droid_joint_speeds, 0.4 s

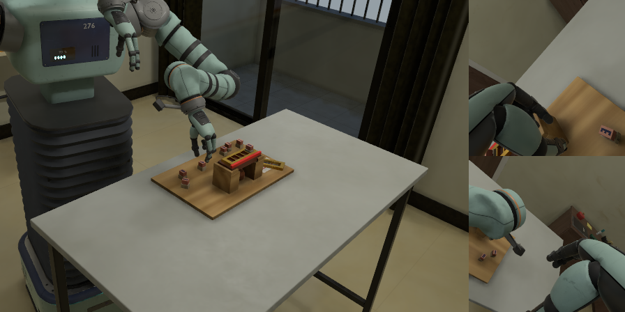R joints 131 35 -74 122 -130 116 -102, 339 50 1092, 0 0 -100, 100 0 0, 81, tips 13 -10 103, 18 89 104, 3 89 105. L joints 47 42 -35 119 70 -127 111, 511 174 878, 1 0 -100, -97 -23 -1, 13, tips 12 -21 104, 13 -58 106, 6 -36 62. Torso joints 205. Camera 1391 -399 1489, -69 53 -50, 57 82 9

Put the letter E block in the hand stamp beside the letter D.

[0.01, 0.00, 0.00, -0.01, 0.00, 0.00, 0.00, 0.00, 0.000, 0.000, 0.000, 0.000, 0.000, 0.000, 0.000, 0.000, 0.000, 0.15, -0.54, -0.28, -0.41, 0.65, -1.40, 1.99, 0.83, 0.000, 0.000, 0.000, 0.000, 0.000, 0.000, 0.000, 0.000, 0.000, -0.001]
